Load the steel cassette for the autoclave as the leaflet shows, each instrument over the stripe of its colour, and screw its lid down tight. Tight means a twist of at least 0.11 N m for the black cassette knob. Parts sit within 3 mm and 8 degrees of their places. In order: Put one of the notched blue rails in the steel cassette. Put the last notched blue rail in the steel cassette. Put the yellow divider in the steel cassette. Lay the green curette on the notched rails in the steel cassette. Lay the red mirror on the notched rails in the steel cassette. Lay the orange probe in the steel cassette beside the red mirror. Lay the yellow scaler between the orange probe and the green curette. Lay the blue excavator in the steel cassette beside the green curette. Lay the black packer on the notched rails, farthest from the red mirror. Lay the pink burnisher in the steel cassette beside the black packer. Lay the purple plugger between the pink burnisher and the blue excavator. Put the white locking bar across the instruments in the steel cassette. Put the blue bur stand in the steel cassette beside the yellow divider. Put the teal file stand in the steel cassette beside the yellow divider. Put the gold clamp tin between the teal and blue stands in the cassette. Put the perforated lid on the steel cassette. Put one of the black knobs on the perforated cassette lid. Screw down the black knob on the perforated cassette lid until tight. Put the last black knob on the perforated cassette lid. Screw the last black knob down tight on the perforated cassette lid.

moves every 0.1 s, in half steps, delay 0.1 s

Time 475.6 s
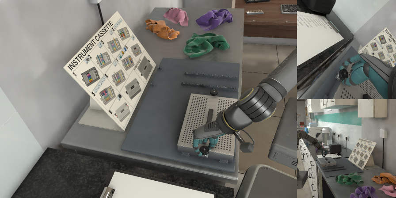C542 R526646356499600498404499529005t500526604i526549605m505538559e615572389

Rt510506499i495493497
Ri494493497
Rt511507498i493493497
Rt511508498i493493497
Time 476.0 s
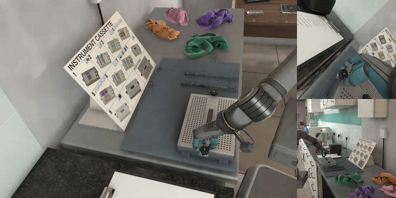C542 R526646356499600498404499529007t502524604i524551606m505538559e615572389

Rt512509498i493492497
Rt512510497i494491497
Ri495490497
Rt509512497
